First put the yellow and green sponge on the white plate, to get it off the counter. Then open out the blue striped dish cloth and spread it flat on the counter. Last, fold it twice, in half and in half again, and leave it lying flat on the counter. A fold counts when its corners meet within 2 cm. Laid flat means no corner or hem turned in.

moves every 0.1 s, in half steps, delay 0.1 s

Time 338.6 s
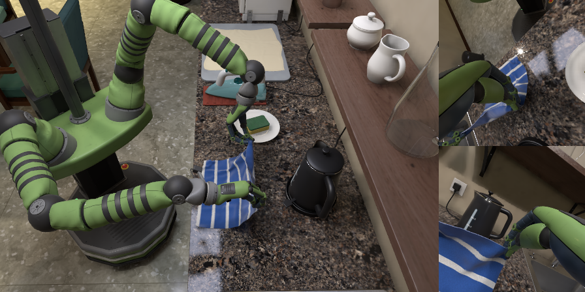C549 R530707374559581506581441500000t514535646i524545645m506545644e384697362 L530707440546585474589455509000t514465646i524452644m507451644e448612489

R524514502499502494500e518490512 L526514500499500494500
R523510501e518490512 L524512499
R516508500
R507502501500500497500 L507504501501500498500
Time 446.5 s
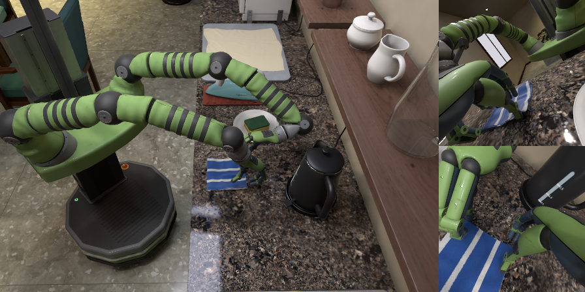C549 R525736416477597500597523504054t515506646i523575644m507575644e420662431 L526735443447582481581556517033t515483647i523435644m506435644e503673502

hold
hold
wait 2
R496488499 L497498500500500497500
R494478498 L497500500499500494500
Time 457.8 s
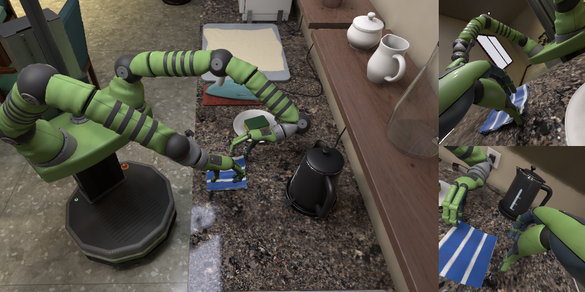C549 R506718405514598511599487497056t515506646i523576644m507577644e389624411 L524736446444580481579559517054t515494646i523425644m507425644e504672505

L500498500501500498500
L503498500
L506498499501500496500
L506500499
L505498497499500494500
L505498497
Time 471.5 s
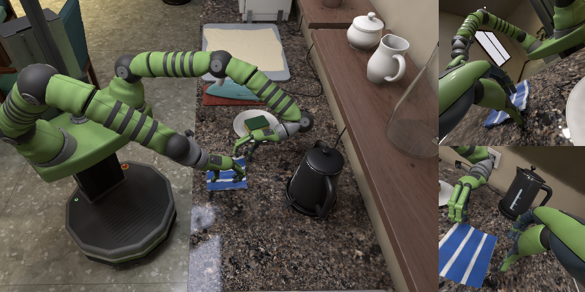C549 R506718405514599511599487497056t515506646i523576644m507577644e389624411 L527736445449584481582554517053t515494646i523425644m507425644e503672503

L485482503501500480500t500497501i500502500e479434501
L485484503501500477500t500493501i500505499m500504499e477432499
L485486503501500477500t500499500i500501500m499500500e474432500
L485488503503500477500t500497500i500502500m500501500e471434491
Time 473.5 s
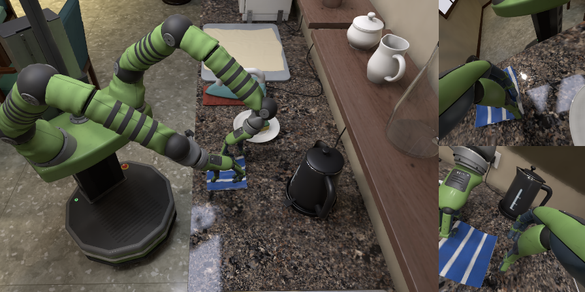C549 R506718405514599511599487497056t515506646i523576644m507577644e389624411 L522736445515599503597485520034t515483647i523435644m506434644e469629484

L490510500506498474500e450482466
L491508498505500475500t500501500e453486469
L490508500505500478500t500502500e456488472
L491506498504500480500e458492473
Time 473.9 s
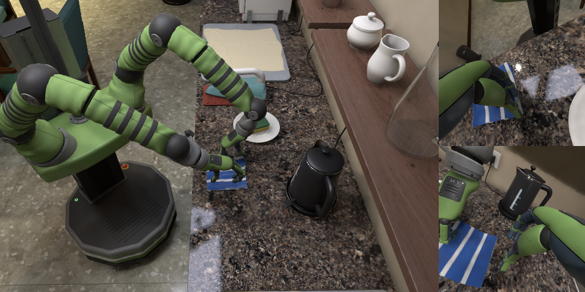C549 R506718405514598511599487497056t515506646i523576644m507577644e389624411 L521737445529596506594471520034t515483647i523434644m506434644e461625479

L493506499504500483500e462494474
L494502501503500487500e472498480
hold
hold
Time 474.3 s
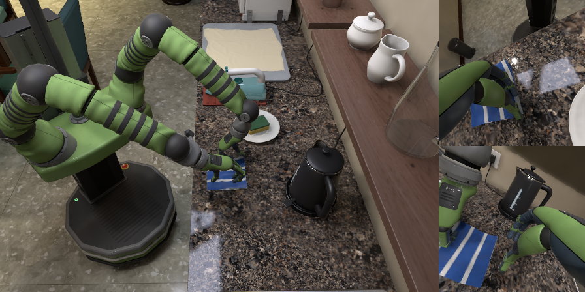C549 R506718405514598511599487497056t515506646i523576644m507577644e389624411 L521738445537593508591462519035t515484646i523434644m506434644e454624475

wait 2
L499500502499498504500m500499500
L502502501498496509500e512516489
L503502503497496516500e521526484
L506502502495498522500m500501500e531532484
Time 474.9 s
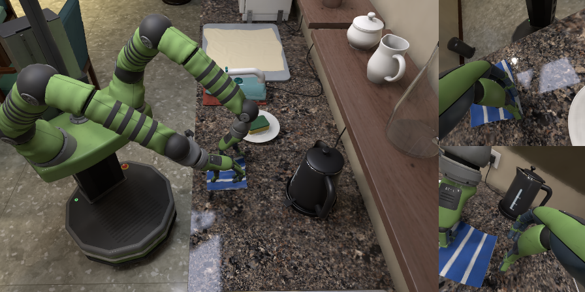C549 R506718405514598511599487497056t515506646i523576644m507577644e389624411 L521739445536593508591463520035t515484646i523434644m506434644e454624475

L506502502494500526500m500501500
L506502502493500528500t500499500
L506504502493500528500
L506504502492500525500i500501500
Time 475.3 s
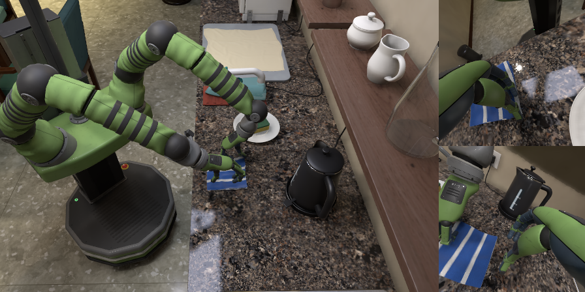C549 R506718405514598511599487497056t515506646i523576644m507577644e389624411 L521739445524597506595476521035t515484646i523434644m506434644e459629473

L503504503494500523500t500496500i500504499m500502499
L502502501495498519500t500492501i499506498m500503499
L500502503496498517500t500490501i499507498m500504499
L500500500497498513500m500504500
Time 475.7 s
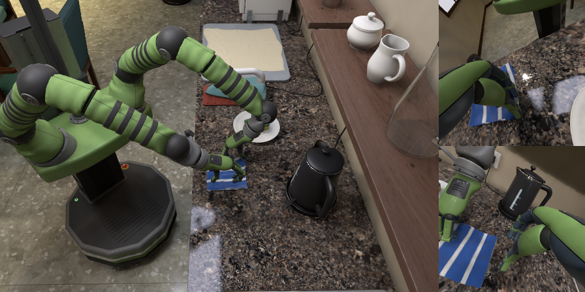C549 R506718405514598511599487497056t515506646i523576644m507577644e389624411 L522741446511599502597489522028t515480647i523438643m506436643e466633474

L497500500498500509500t500497500
L496498499498500506500t500500499
Lt500502499i501500501m500501500
hold
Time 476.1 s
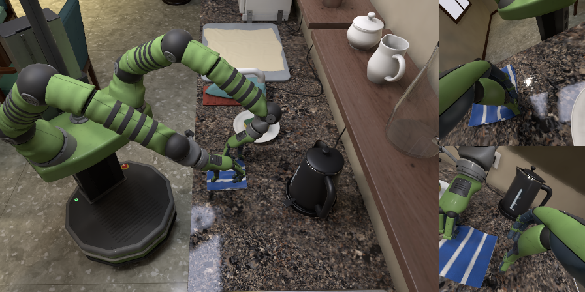C549 R506718405514598511599487497056t515506646i523576644m507577644e389624411 L521741445504600501597495523018t515474647i522442642m506440643e469636475

Lm500501500
Lm500501500
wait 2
L500498500501502498500t500501500
L502498501501506496500t500502500i500499501m500499501
L503498500t500508500i500492501m500493501
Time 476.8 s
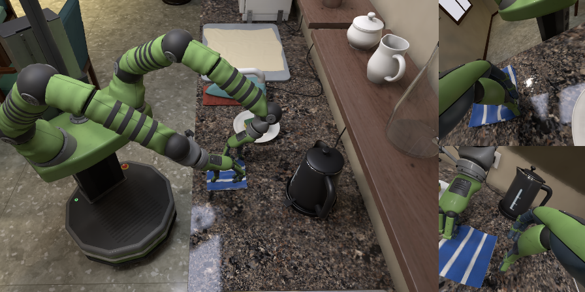C549 R506718405514598511599487497056t515506646i523576644m507577644e389624411 L521741445504600501597496523019t515476647i523442643m506441643e470636475

L504496501501506496500t500503500i500496500m500497500
L504496501501504496500t500507500i500493500m500493500
L504496501501504496500t500502500i500498500m500498500
L504496501501504496500t500508499i500493500m500493500
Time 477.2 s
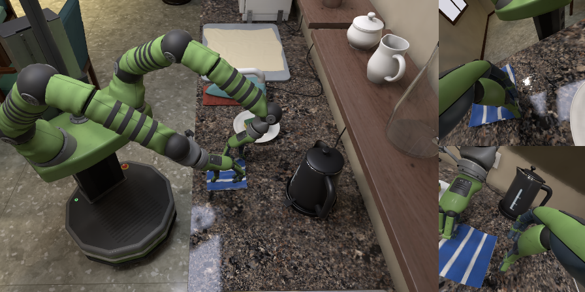C549 R506718405514598511599487497056t515506646i523576644m507577644e389624411 L522741445506600501598494520030t515481647i523437644m506436644e469636474

L504496501501504496500t500503500i500498500m500498500
L504494501500504500500t500507500i500493500m500494500
L504490501498504509500t500503500i500498500m500498500
L504486501497506516500t500505499i500496500m500496500
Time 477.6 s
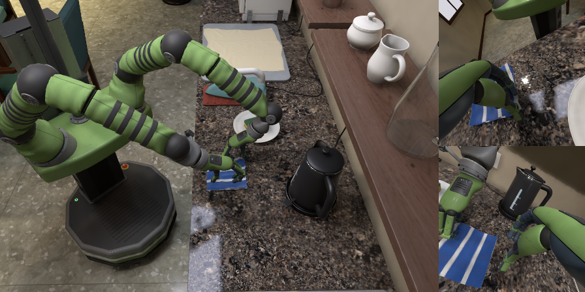C549 R506718405514598511599487497056t515506646i523576644m507577644e389624411 L523740446508600501598492518041t515487646i523431644m506431644e469636474

L504484501497506523500i500498500
L507484501494504523500t500503500i500497500m500497500
L509484502491500526500t500503500
L510486500488496527500
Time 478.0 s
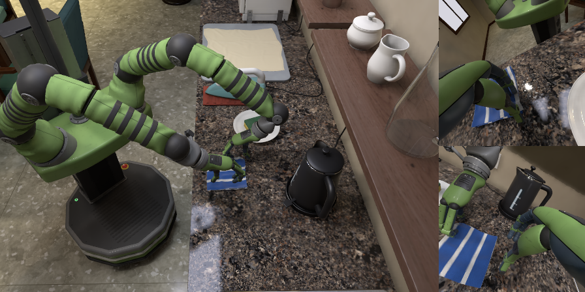C549 R506718405514598511599487497056t515506646i523576644m507577644e389624411 L524738445497600500599503515049t515491646i523427644m506427644e474640475

L510486500489496530500i500499500m500499500
L512486502487494528500t500501500
L509486502487494528500i500499500m500499500
L509488502488494527500
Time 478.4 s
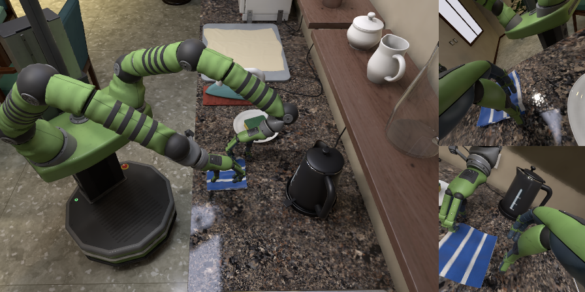C549 R506718405514598511599487497056t515506646i523576644m507577644e389624411 L525736445482598493597518516053t515493646i523425644m506425644e481647478

L509488502488494527500t500501500i500499500m500499500
L510490500488496527500
L507494501490496525500i500499500m500499500e544554528
L506496499491496524500e547548544
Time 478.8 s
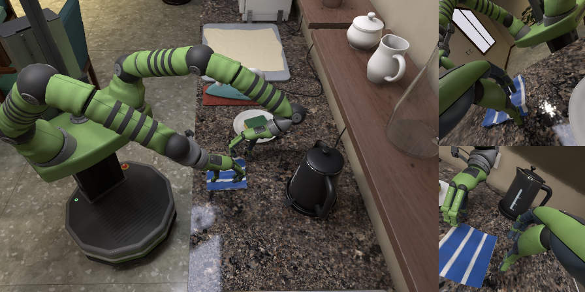C549 R506718405514598511599487497056t515506646i523576644m507577644e389624411 L526734445468594487593534517055t514494646i523424644m506424644e487654481

L504496498492496519500e545540555
L503494500494496513500e536528545
hold
hold
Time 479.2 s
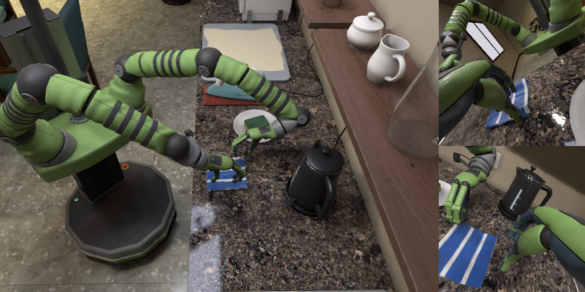C549 R506718405514598511599487497056t515506646i523576644m507577644e389624411 L527734445458589482588545517056t514494646i523424644m506424644e494660488

hold
hold
R492492494500502500500t500497499i500502500m500502500 L490482502501498493500t500503499i500497500m500497500
R486486489500504500500i500503500 L482466503502498488500
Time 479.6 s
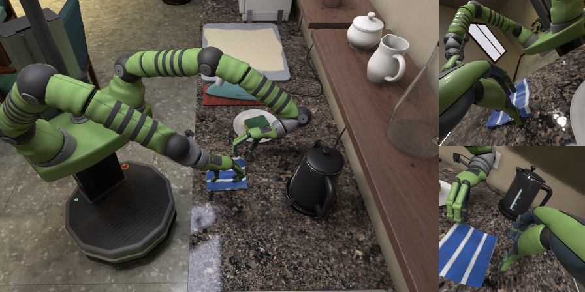C549 R506718405514598511599487497056t515506646i523576644m507577644e389624411 L527734445457588481587546518056t514494646i523424644m506424644e495660490

R479480485500506497500t500496499i500504500m500503500 L474448507504496483500t501505499i500495500m500495500
R474476484500506497500 L468442507507496479500t501503500i500498500m500498500
R472476480500506497500t500495499i500504500m499504500 L465440510506494477500t500506499i500495500m500495500
R474476478500506500500t500497500i500502500m499502500 L463442511506494477500t500503500i500498500m500498500
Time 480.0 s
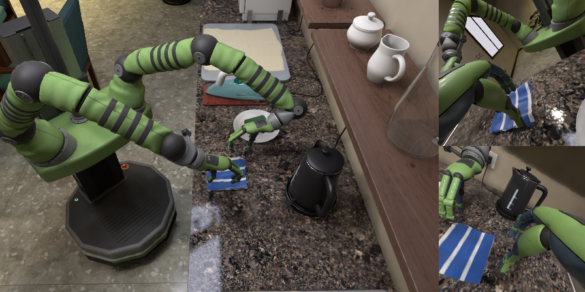C549 R504716403515598510599486494063t515502645i523580644m507580644e387622411 L524727445466592482590538520065t515499645i523419644m506419644e490649491

R471474476500508500500t500494499i500505500m500506500 L459442515508490478500t500506499i500493500m500494500
R469472477500508500500t500498500i500502500m500502500 L452444517508486481500t500502499i500497500m500498500
R467472478501508498500t500493499i500507500m500506500 L445444519510480482500t500507498i500493500m500493500
R465472476500508497500t500497499i500503500m500502500 L439446517508476484500t500503499i500498500m500497500
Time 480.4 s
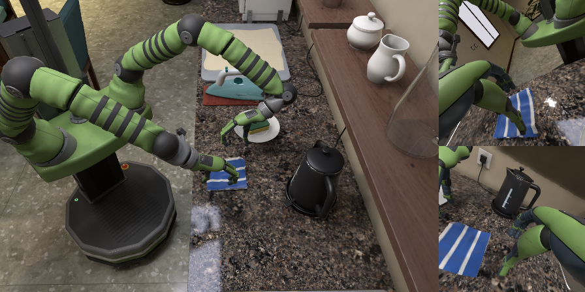C549 R500712399515598510598486490072t515497645i523584644m506585644e383619411 L519718448478596484593526527075t515504644i523414644m506414644e480633494

R465476476500508497500t501493498i500507500m500507500 L435448519510474485500t500508499i500493500m500492500
R466474475500508497500t501497499i500503500m500503500 L432450519509474486500t500502500i500498500m500498500
R466476475500508500500t500493501i500507500m500508500 L430452525509472486500t500506501i500493500m500493500
R466474475500510500500t500496502i500502500m500502500 L429452527509472486500t500504502i500497500m500497500
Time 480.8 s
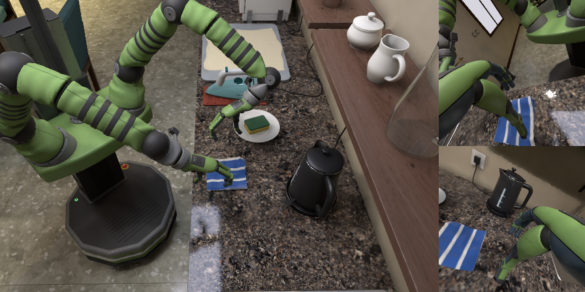C549 R495708395517598509598484486085t515491643i523591644m506590644e377615411 L510711451488598487590516541087t515510643i523408644m506408644e468619503

R464476475500510500500t500495502i500506500m500507500 L428456531510472485500t500508500i500492500m500492500
R461476475501510498500t500495500i500503500m500503500 L426460533510472485500t500505499i500498500m500498500
R460476473500510497500t500493497i500506500m500506500 L428468534507472488500t500507498i500493500m500493500
R459478471500510497500t500497497i500502500m500502500 L430474535506470492500t500501499i500499500m500499500
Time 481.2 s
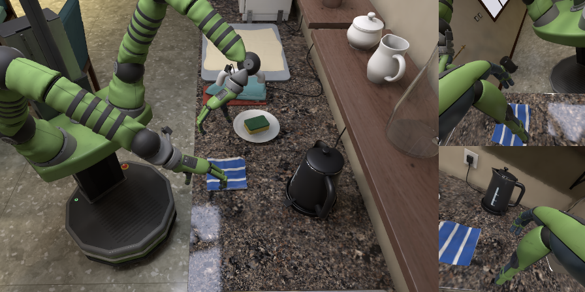C549 R489704391518598508597484481097t515485645i523596644m506597644e373612412 L499704456498600491583506555101t515517644i523402644m506402644e456607516

R460478473498510499500t500495498i500506500m500506500 L433478538504470495500t500505499i500494500m500494500
R461480475500510500500t500499500i500501500m500501500 L435478537505470497500t500501499i499500500m499500500
R461482478500510500500t500495499i500506500m500505500 L438480537505470497500t500506499i500495500m500495500
R463484479500510500500t500499499i499500500m500500499 L444482537505470497500
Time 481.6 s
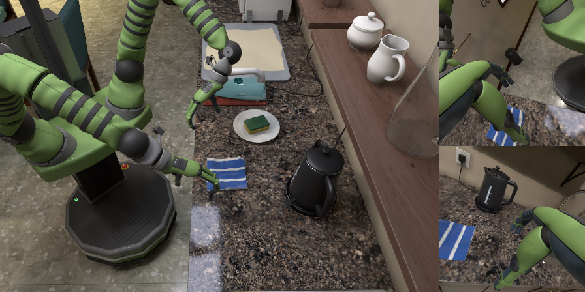C549 R484701387519598507595483476105t515481644i523601644m506601644e367609412 L489701462503600494573502568108t515520643i523397644m506397644e446602532

R464484478500510500500t500495499i500505500m500506500 L447484536504472498500t501505499i500495500m500495500
R467484480500508500500m500503500 L448486535503474497500
R470486483501506498500t500495498i500506500m500506500 L455488530503478497500t500502499i500497500m500497500e468510577
R475488487500506497500 L462490523503482497500e467506553
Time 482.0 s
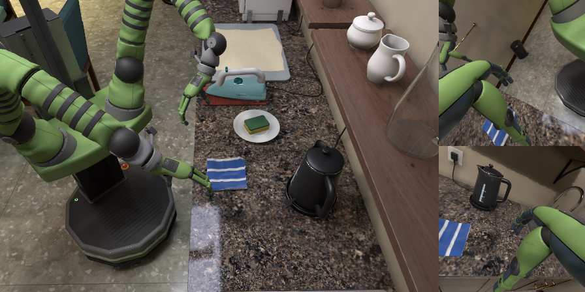C549 R478699383520598506594483471115t515476642i523606644m506606644e363607413 L481699467505600497562499579118t515526642i523392644m506392644e440602549

R479492488 L471492520503486500500e466500529
R480492489500504500500t500498500i500501500m500502500 L472494518503486500500t500498501i500503500m500502500e464496522
R478492489500504500500i500502500 L469496521503486500500t500501500i500499500m500499500e457496521
R478492489500506500500t501499500 L468496523503486497500e455496523
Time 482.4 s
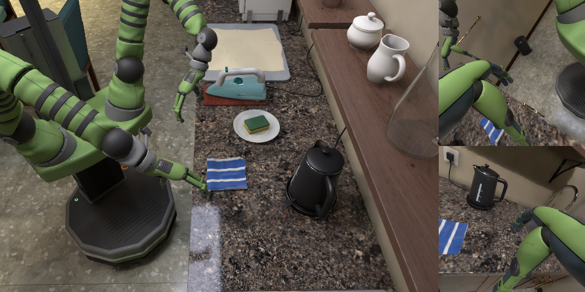C549 R475698381521598506593482468118t515473641i523609644m506610644e359606413 L477698471506600499554498584118t515525642i523392644m506392644e435603556

Ri500501500 Le466496516
L487498510501494498500
R496498499 L495498503
R497498500
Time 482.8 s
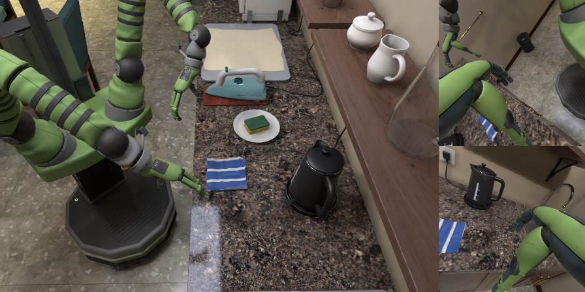C549 R473697380521598505592482466118t515473641i523611644m506610644e358605414 L473698473508600500550496587118t515528641i523390644m506390644e429603559

hold
L496498502
hold
hold
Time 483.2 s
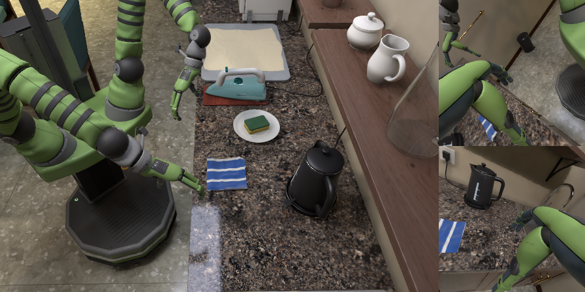C549 R473697380521598505592482466118t515473641i523611644m506610644e358605414 L473698474507600500550496587118t515528641i523390644m506390644e429603559

R499498502
hold
hold
hold
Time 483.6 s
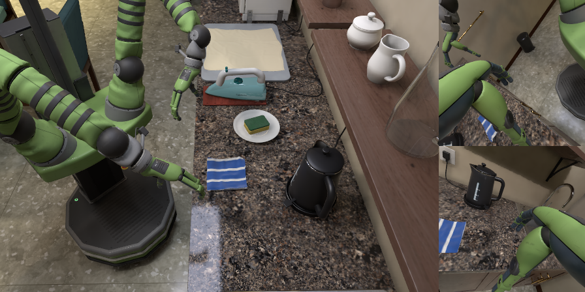C549 R473697380521598505592482466118t515473641i523611644m506610644e358605414 L473698474507600500550496587118t515528641i523390644m506390644e429603559

hold
hold
hold
hold
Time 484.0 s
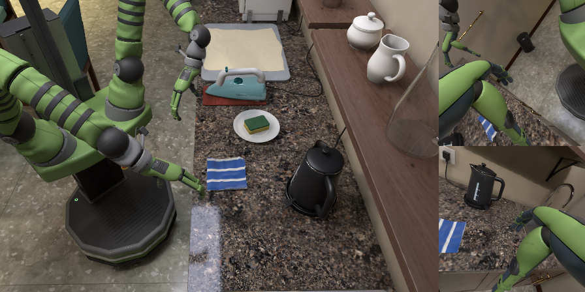C549 R473697380521598505592482466118t515473641i523611644m506610644e358605414 L473698474507600500550496587118t515528641i523390644m506390644e429603559

done
